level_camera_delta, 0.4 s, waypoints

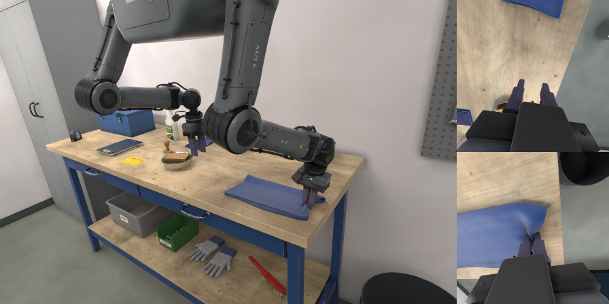R 220 510 782, -10 99 9, 77 14 -62, 9. L -152 391 1030, 0 100 0, -62 0 -78, 35. Base. Camera 528, -3 37 93, 100 8 0

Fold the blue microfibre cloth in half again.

R491487505499500501499 L500500500 B500500500
